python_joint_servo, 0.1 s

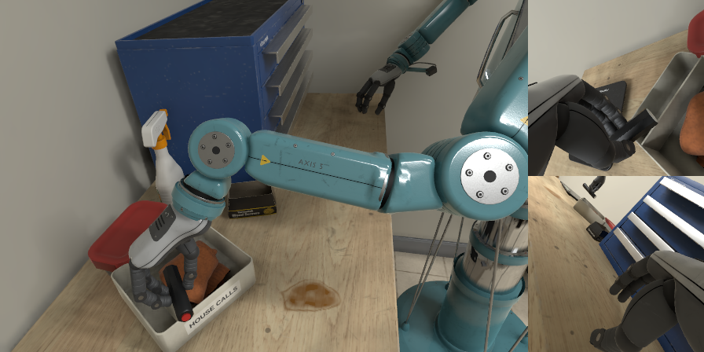R joints 65 49 -108 101 3 4 56, 405 -94 62, 15 36 -92, 36 85 39, 51, tips 15 14 124, 21 79 125, 4 79 125. L joints 15 44 19 76 11 -76 37, 403 678 118, -4 3 -100, -46 -89 -1, 17, tips 15 -30 124, 21 -61 125, 4 -62 125. Torso joints 466. Base. Camera 95 837 512, 51 -64 -57, -82 -57 -9
right.servo_j([1.140, 0.852, -1.884, 1.754, 0.058, 0.067, 0.984])
right.gripper.move(0.051)
right.move_thumb(0.015, 0.014, 0.124)
right.move_index(0.021, 0.079, 0.125)
right.move_middle(0.004, 0.079, 0.125)
left.servo_j([0.258, 0.771, 0.330, 1.318, 0.196, -1.322, 0.653])
left.gripper.move(0.017)
left.move_thumb(0.015, -0.030, 0.124)
left.move_index(0.021, -0.061, 0.125)
left.move_middle(0.004, -0.062, 0.125)
torso.move(0.466)
base.move(0.000, 0.000, 0.000)

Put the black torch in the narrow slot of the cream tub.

right.servo_j([1.140, 0.852, -1.884, 1.753, 0.059, 0.068, 0.984])
right.move_thumb(0.015, 0.013, 0.124)
right.move_index(0.021, 0.079, 0.126)
right.move_middle(0.004, 0.080, 0.126)
left.servo_j([0.450, 0.745, 0.212, 1.145, 0.062, -1.331, 0.753])
left.gripper.move(0.002)
left.move_thumb(0.017, -0.046, 0.120)
left.move_index(0.021, -0.050, 0.121)
left.move_middle(0.004, -0.057, 0.123)
